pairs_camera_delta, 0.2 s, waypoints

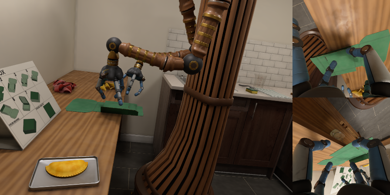R -128 -49 1493, -35 91 -24, 18 -19 -97, 99, tips 0 -60 179, 59 0 179, 0 59 179, -59 0 179. L -205 -10 1175, -14 92 36, -85 7 -52, 50, tips 0 35 179, 146 0 157, 0 -35 179, -146 0 157. Camera 1297, 13 -95 -28

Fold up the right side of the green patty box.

R: position x=+10 y=+8 z=+15 rotation rx=-4.9 ry=+3.4 rz=+0.9 grip=+1 thumb thumb_x=+0 thumb_y=-1 thumb_z=+0 index index_x=+0 index_y=+0 index_z=+0 middle middle_x=+0 middle_y=+0 middle_z=+0 ring ring_x=+0 ring_y=+0 ring_z=+0 | L: position x=-11 y=-3 z=+20 rotation rx=-2.4 ry=+4.8 rz=+1.4 thumb thumb_x=+0 thumb_y=+0 thumb_z=+0 index index_x=+0 index_y=+0 index_z=+0 middle middle_x=+0 middle_y=+0 middle_z=+0 ring ring_x=+0 ring_y=+0 ring_z=+0
